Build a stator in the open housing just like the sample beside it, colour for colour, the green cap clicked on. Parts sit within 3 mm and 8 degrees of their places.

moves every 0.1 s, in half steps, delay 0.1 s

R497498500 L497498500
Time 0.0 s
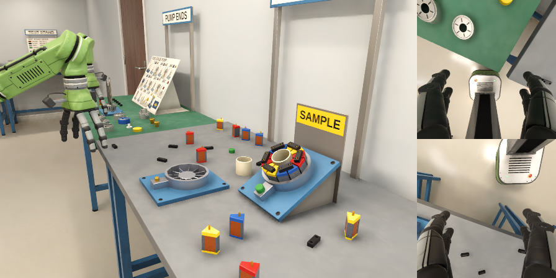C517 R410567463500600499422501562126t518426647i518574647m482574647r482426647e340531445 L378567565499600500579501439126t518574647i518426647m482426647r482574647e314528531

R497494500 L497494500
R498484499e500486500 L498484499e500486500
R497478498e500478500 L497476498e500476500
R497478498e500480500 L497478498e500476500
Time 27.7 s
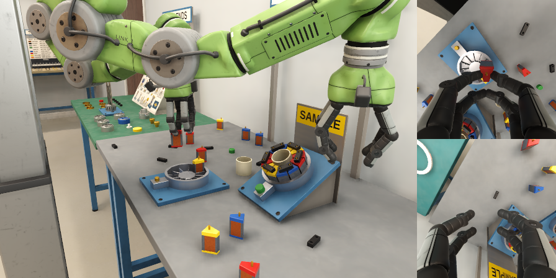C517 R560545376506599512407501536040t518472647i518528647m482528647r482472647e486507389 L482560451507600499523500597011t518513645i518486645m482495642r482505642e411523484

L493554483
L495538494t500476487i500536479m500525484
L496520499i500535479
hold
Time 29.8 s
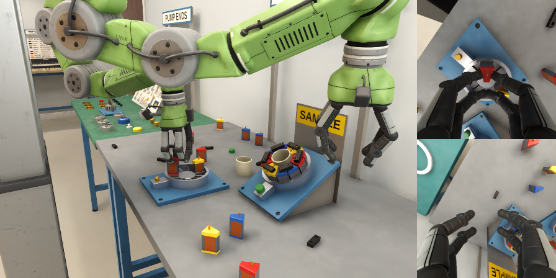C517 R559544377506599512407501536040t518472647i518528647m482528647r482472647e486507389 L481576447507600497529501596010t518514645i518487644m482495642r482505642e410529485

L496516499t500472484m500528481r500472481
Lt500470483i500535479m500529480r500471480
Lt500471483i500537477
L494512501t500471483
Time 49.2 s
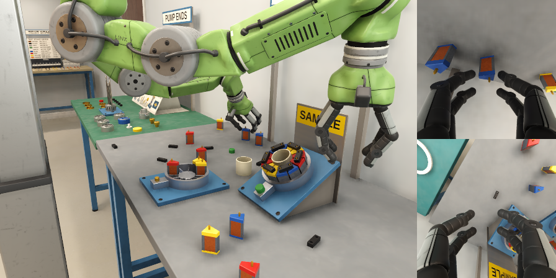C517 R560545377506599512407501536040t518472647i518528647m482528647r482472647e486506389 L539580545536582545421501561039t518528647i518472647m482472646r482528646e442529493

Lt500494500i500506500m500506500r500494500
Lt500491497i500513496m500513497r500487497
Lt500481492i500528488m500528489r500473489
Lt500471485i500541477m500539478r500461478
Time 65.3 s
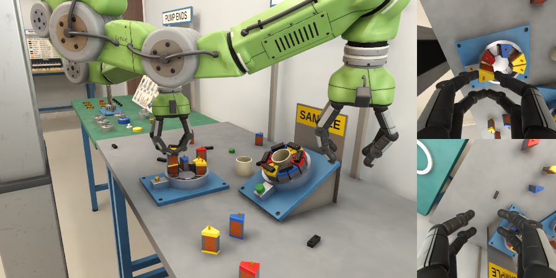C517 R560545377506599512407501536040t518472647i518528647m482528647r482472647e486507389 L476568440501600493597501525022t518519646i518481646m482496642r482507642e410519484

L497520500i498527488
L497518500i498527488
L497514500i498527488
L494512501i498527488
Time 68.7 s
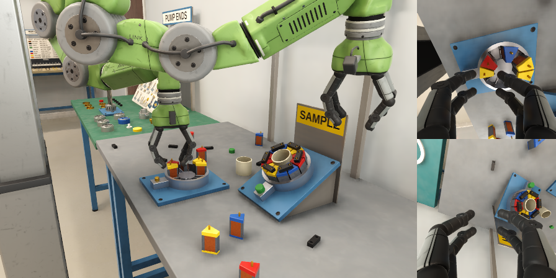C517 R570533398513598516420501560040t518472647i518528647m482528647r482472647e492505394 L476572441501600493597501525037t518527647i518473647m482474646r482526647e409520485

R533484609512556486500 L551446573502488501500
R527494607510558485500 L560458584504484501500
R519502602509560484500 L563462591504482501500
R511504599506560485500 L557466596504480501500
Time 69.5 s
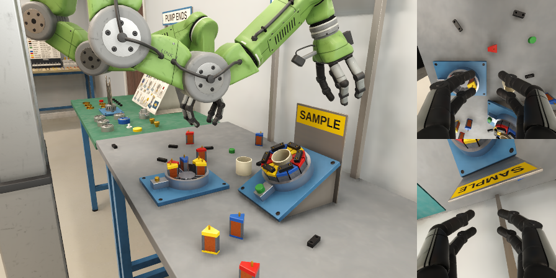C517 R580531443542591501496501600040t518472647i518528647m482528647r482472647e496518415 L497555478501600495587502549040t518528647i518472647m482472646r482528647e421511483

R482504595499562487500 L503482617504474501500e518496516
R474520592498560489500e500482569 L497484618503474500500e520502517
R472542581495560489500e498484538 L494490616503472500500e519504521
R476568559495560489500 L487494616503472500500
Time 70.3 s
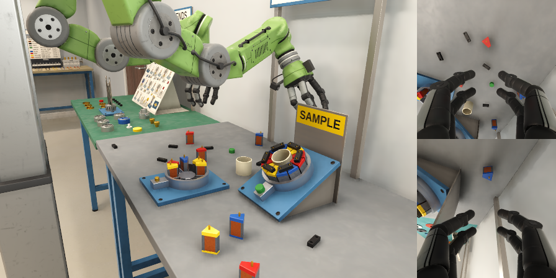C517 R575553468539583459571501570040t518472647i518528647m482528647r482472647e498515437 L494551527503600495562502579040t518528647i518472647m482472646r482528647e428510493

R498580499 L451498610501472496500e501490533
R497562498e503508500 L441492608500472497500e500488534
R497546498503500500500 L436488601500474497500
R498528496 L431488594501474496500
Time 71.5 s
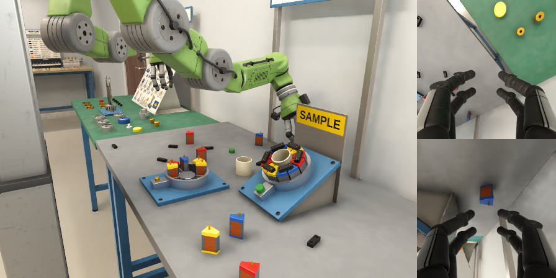C517 R574572469537582457576501565040t518472647i518528647m482528647r482472647e498516438 L451545576514599496520501598040t518528647i518472647m482472646r482528647e420505508

L484496501502498501500
hold
hold
hold
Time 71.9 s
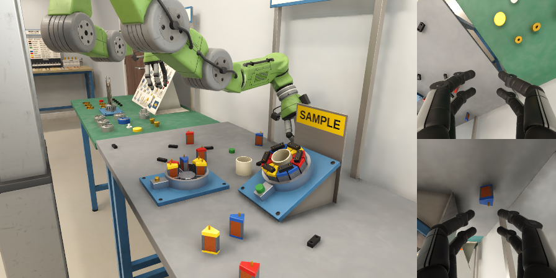C517 R575572469537582456576501565040t518472647i518528647m482528647r482472647e498516438 L448545577514599496518501598040t518528647i518472647m482472646r482528647e419505508

hold
R498498496
R499498494 L500496493
hold
hold
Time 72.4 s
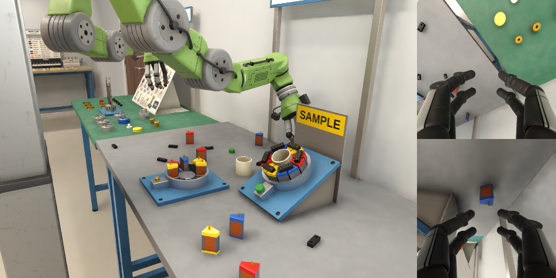C517 R575572468537582457576501565040t518472647i518528647m482528647r482472647e498516438 L449544577514599497518501598040t518528647i518472647m482472646r482528647e419505508

hold
hold
R500510497500502500500
R500520497500506500500
R500530497501508498500
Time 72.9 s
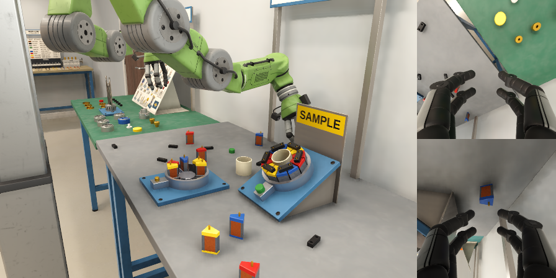C517 R575573468536582456577501564040t518472647i518528647m482528647r482472647e499516439 L449544576514599497518501598040t518528647i518472647m482472646r482528647e419505508

R498532499
R496528499500502500500
R497518498
R498508499
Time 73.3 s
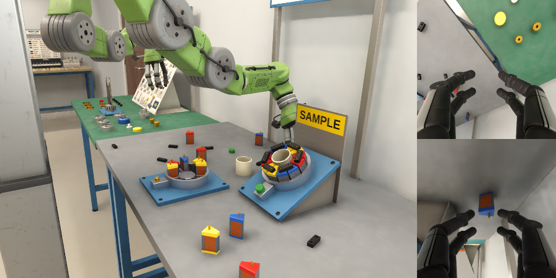C517 R575579469535582454579501562040t518472647i518528647m482528647r482472647e500515440 L449544576514599497518501598040t518528647i518472647m482472646r482528647e419505508

hold
hold
Rt500504500i500496500m500497500r500503500
Rt500509500i500491500m500492500r500509500
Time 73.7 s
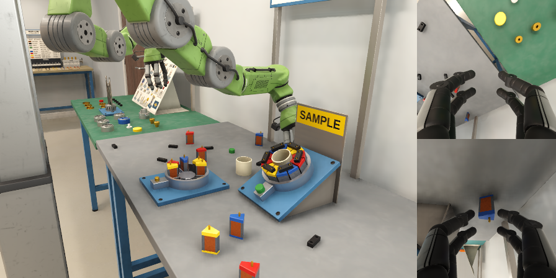C517 R574580469535582455579501562038t518473647i518527647m482527647r482473647e500515440 L449544576514599497518501598040t518528647i518472647m482472646r482528647e419505508

Rt500504500i500497500m500497500r500503500
Rt500510497i500486496m500486496r500514496
Rt500503500i500497500m500498500r500502500
Rt500500501i500500501m500496500r500504500
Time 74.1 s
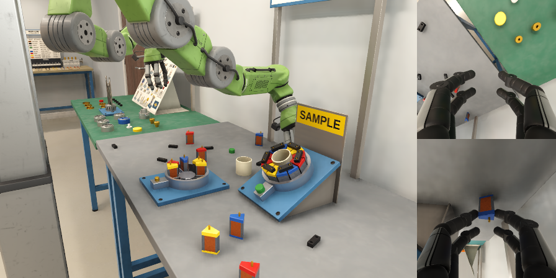C517 R574580469535582455579501562024t518480646i518520646m482517645r482483645e500515440 L449544576514599497518501598040t518528647i518472647m482472646r482528647e419505508

Rt500502500i500497500
Rt500515494i500478491m500482493r500519493
R498496496t500526487i500464480m500468482r500533482
R493484500t500527486i500462478m500468481r500532481
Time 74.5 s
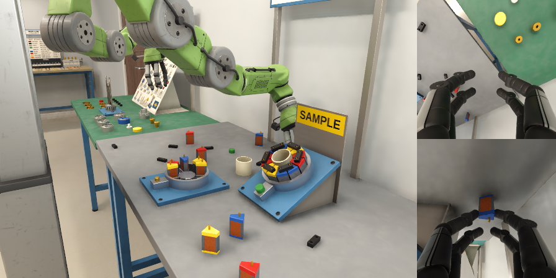C517 R574580469535582455579501562022t518481646i518519646m482506641r482495641e500515440 L449544576514599497518501598040t518528647i518472647m482472646r482528647e419505508

R483470503t500526488i500463481m500479489r500521488
R464460506500498500500t500524489i500466483m500481491r500518490
R444456510498496499500t500523490i500467484m500483492r500517491
R425458523498492499500t500521491i500468485m500484492r500516492
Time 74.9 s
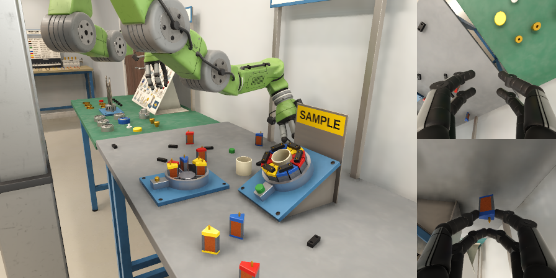C517 R568573470536582455578500563021t518482646i518519646m482505642r482495642e495518438 L449544576514599496518501598040t518528647i518472647m482472646r482528647e419505508

R413462536497490498500t500520492i500470487m500486493r500515493
R407470552497488498500t500519492i500471487m500487493r500513493
R406476561497484498500t500518493i500473488m500488494r500512494
R401478543497482498500i500474489m500489495r500511494
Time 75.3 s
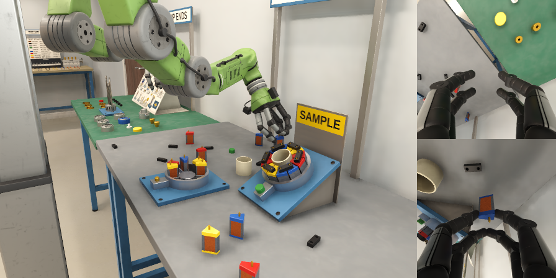C517 R549567480542581458571500570022t518481646i518519646m482505642r482495642e484521439 L448544576514599497518501598040t518528647i518472647m482472646r482528647e419505508

R396478515496480499500t500517494i500475490m500490496r500510495
R393480481497478500500t500516494i500476490m500491496
R393482461500476500500i500477491m500492496r500509496
R394486445500476500500t500515494i500478491m500493496r500507496
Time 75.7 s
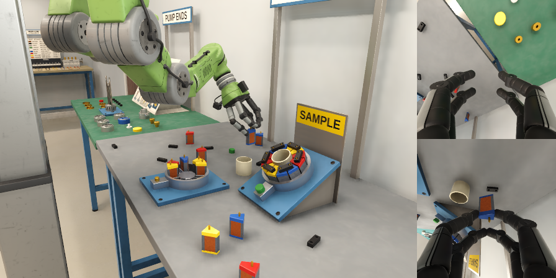C517 R528563479549580465558500581022t518481646i518519646m482506642r482495642e471526428 L449544577514599496518501598040t518528647i518472647m482472646r482528647e419505508

R399486438500476503500t500514495i500479492m500494497r500506497
R400488437499474504500t500513495i500480492
R401490439499474504500m500495498r500505498
R404488442499478504500i500481493
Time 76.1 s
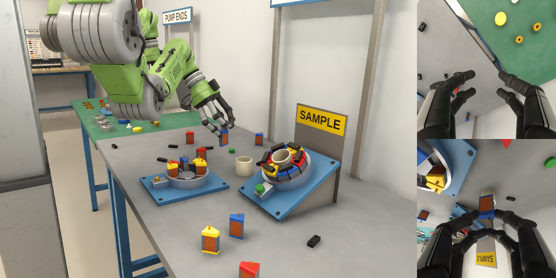C517 R507560467553581476542499591022t518481647i518519647m482506642r482494642e462528407 L448544576514599496518501598040t518528647i518472647m482472646r482528647e419505508

R413488443499482504500e487470418
R427498451498486503500e495464431
R443514460498490503500e501474447
R465524473e503490468
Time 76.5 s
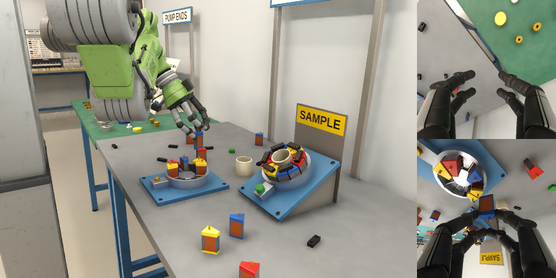C517 R491559457554582482531500595022t518481647i518519647m482506642r482494643e460523392 L448544576514599496518501598040t518528647i518472647m482472646r482528647e419505508

R486526485499498502500e503500482
R497518493
hold
hold
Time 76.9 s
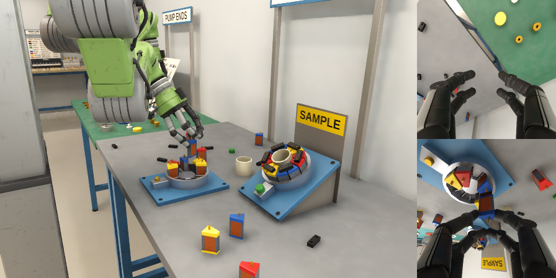C517 R490563456554582482530501595022t518481647i518519647m482506642r482494643e461523389 L449544576514599497518501598040t518528647i518472647m482472646r482528647e419505508

hold
R498498496500500497500m500496498r500505498
R498500496499500494500
R498504496t500512496
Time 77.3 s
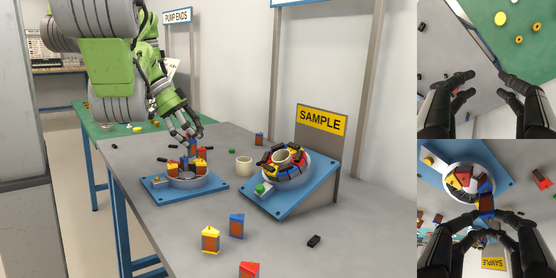C517 R489563455555581482530501595022t518481647i518519647m482506642r482494643e461523389 L449544576514599497518501598040t518528647i518472647m482472646r482528647e419505508

R500506497
R501512498
R501516498
R498520499
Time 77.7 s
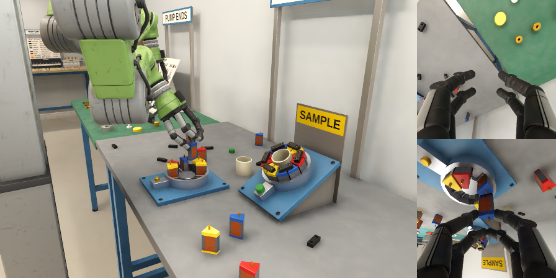C517 R490566455556581482530501595022t518481647i518519647m482506642r482494643e461525389 L449544576514599497518501598040t518528647i518472647m482472646r482528647e419505508

R497522498i500482493r500504498
R497518500
R497514500
R500512500
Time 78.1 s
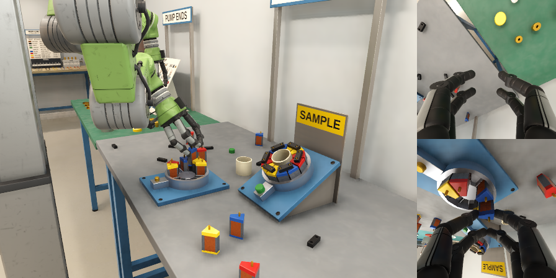C517 R489570456556581482530501595022t518481647i518519647m482506642r482494643e461527390 L449544576514599497518501598040t518528647i518472647m482472646r482528647e419505508

R500512500
R501512498
R500514497i500484494
R501514498
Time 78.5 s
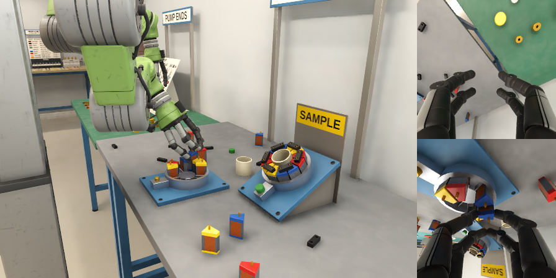C517 R490573456556581482530501595022t518480647i518519646m482506642r482494643e461528390 L448544576514599497518501598040t518528647i518472647m482472646r482528647e419505508

R498514499t500513495i500483494
R497512498
R498508496
R498504496
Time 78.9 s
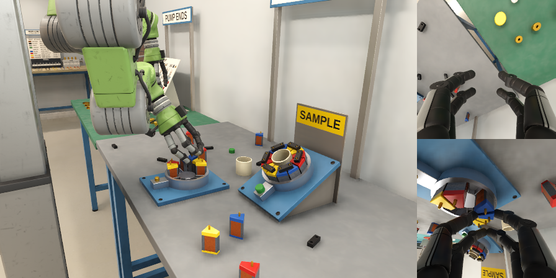C517 R489576456556581482530501595022t518481647i518519647m482506642r482494643e461529389 L449544576514599497518501598040t518528647i518472647m482472646r482528647e419505508

hold
hold
hold
Rt500507498i500490497m500498499r500502499
Rt500499500i500499500m500499500r500501500
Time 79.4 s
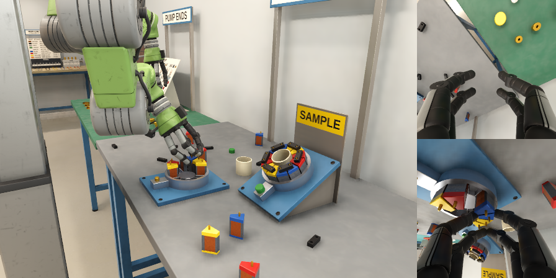C517 R489576456556581482530501595022t518481647i518519647m482506642r482494643e461529389 L449544576514599497518501598040t518528647i518472647m482472646r482528647e419505508

Ri500501500m500501500r500499500
Rt500499500i500502500m500502500r500498500
Rt500498500i500502500m500502500r500498500
Rt500497500i500502500m500503500r500497500
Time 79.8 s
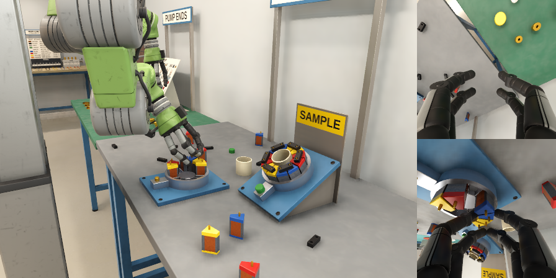C517 R489576456556581482530501595027t518478647i518522647m482508643r482492643e461529389 L449544576514599497518501598040t518528647i518472647m482472646r482528647e419505508

Rt500493499i500506499m500513502r500487502
Rt500496500i500504500m500515503r500485503
Ri500503500m500513503r500487503
Ri500501500m500508502r500492502
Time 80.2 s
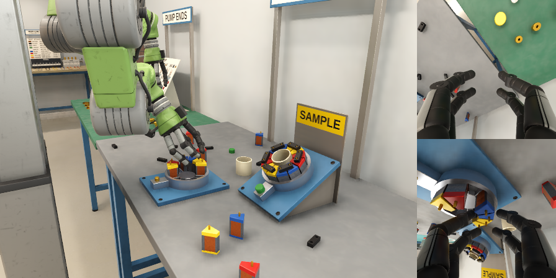C517 R489576456556581482530501595037t518473647i518526647m482522645r482478646e461529389 L449544576514599497518501598040t518528647i518472647m482472646r482528647e419505508

R502490497t500501500
R505470496
R516450492502504501500t500499499i500502500m500503500r500497500
R530434485500508503500
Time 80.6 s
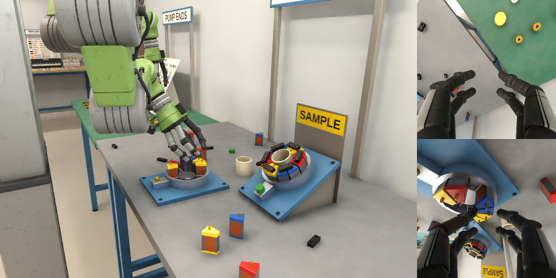C517 R491570455555581482531500595037t518473647i518527647m482526646r482474647e461527389 L449544576514599497518501598040t518528647i518472647m482472646r482528647e419505508

R547426475501514506500t500499500
R559424468504520508500
R569424461505526511500
R577426454505530511500
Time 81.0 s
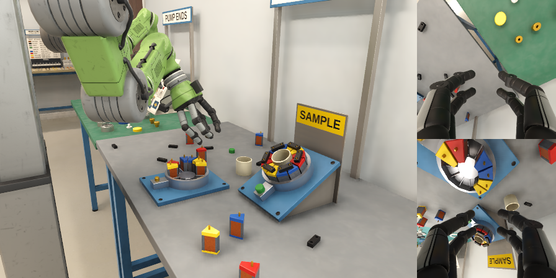C517 R503555449547585477543500590040t518472647i518528647m482528646r482472646e459521389 L449544576514599497518501598040t518528647i518472647m482472646r482528647e419505508

R581434447506536512500
R587448439508542513500e502462531
R587468432509548511500e511470533
R584488427510552510500
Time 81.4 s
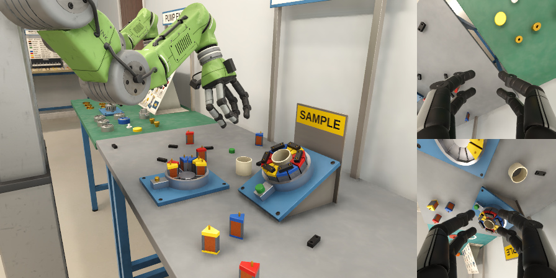C517 R520544438531591471567501574039t518472647i518528647m482528646r482472646e459514395 L448544576514599497518501598040t518528647i518472647m482472646r482528647e419505508

R579506426510556507500
R577518429510560507500e538494529
R570524429511562505500e543490523
R562522426510562503500e544494514
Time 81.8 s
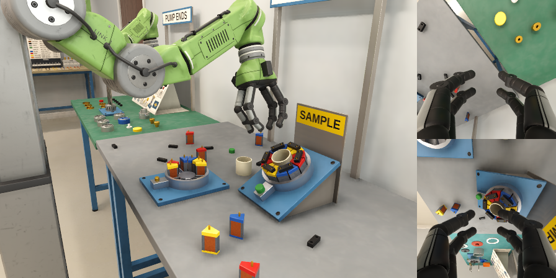C517 R534547425514594469589502545039t518472647i518528647m482528646r482472646e464513400 L449544576514599497518501598040t518528647i518472647m482472646r482528647e419505508

R558520421510562500500e544498507
R555518419508562499500e548494502
R547512413508560499500e547492496
R537504406508560499500e541492487
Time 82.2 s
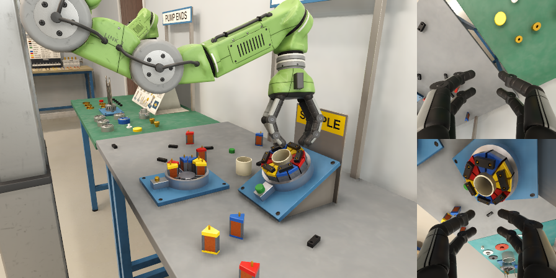C517 R548551407498597474600501498039t518472647i518528647m482528646r482472646e476511402 L449544576514599497518501598040t518528647i518472647m482472646r482528647e419505508

R522504403507560497500e530494482
R507516404505556496500e515502479
R498534423505548496500
R499548453502536497500
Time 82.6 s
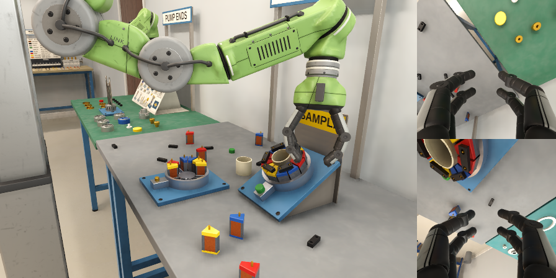C517 R550555388490598481591501459039t518472647i518528647m482528646r482472646e480511397 L449544576514599497518501598040t518528647i518472647m482472646r482528647e419505508

R501550478501524498500
R499542492
R500526497
R498510499
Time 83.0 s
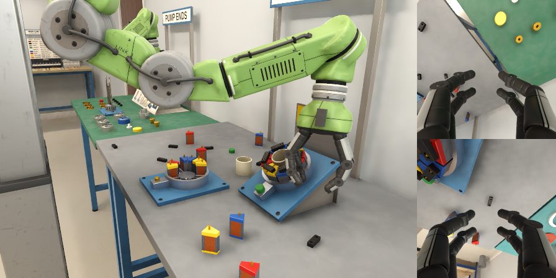C517 R551563385488598483586502449039t518472647i518528647m482528646r482472646e481517397 L449544576514599497518501598040t518528647i518472647m482472646r482528647e419505508

R498500499
hold
hold
hold
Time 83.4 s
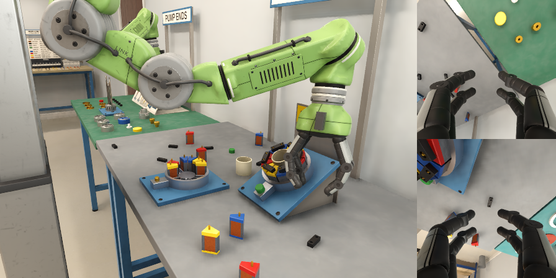C517 R551564385489598483586501450039t518472647i518528647m482528646r482472646e481517397 L449544576514599497518501598040t518528647i518472647m482472646r482528647e419505508

hold
R499500502
hold
R498500499
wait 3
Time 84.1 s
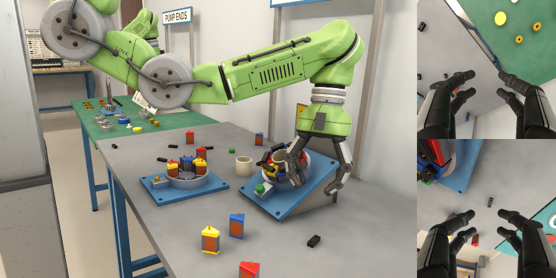C517 R551564385489598483586501450039t518472647i518528647m482528646r482472646e481518397 L449544576514599497518501598040t518528647i518472647m482472646r482528647e419505508

B493502500
B480504500
B466507500
B454510500
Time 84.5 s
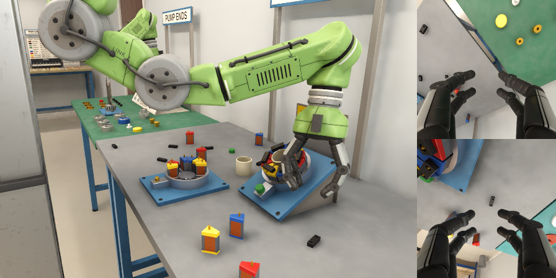C517 R547565384488598483586502450039t518472647i518528647m482528646r482472646e478518396 L446545575513599496518501598040t518528647i518472647m482472646r482528647e416505507

B445512500
B440513501
B438514501
B441514500
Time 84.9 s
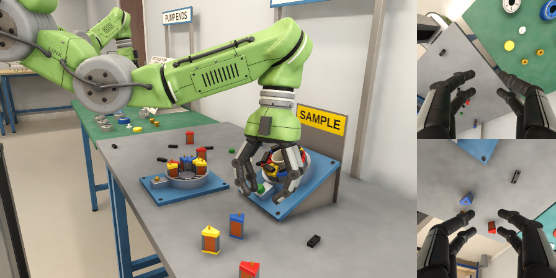C517 R522563377489598483586501450039t518472647i518528647m482528646r482472646e456518389 L420544568514599497518501598040t518528647i518472647m482472646r482528647e395505500

B447512500
B457509500
B469507500
B483504500
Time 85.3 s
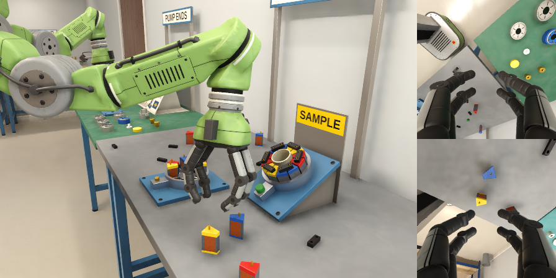C517 R500563371489598483586501450039t518472647i518528647m482528646r482472646e432518382 L398544562514599497518501598040t518528647i518472647m482472646r482528647e370505493

hold
hold
hold
hold
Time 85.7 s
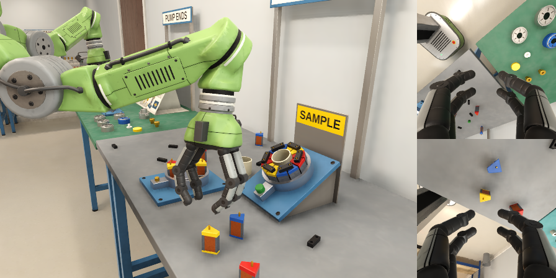C517 R501564371489598483586501450039t518472647i518528647m482528646r482472646e431518382 L398544562514599497518501598040t518528647i518472647m482472646r482528647e369505493

hold
hold
hold
hold
